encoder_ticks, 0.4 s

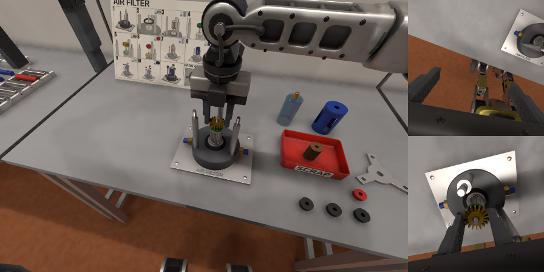R joints 95 15 -91 94 -85 90 -93, 416 0 133, 0 0 -100, -14 -99 0, 38. L joints -16 133 43 114 -44 89 -134, 332 230 313, 0 0 -100, 0 -100 0, 110. Torso joints 409. Base. Head 5 50. Camera 117 7 427, 64 6 -77, 9 -100 0
3130,2216,1017,3117,1080,3076,993,38,1868,3567,2533,3349,1545,3056,528,110,409,0,0,2048,2104,2617

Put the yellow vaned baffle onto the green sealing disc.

3125,2217,1013,3118,1074,3071,993,31,1868,3567,2533,3350,1545,3056,528,110,409,0,0,2048,2104,2616
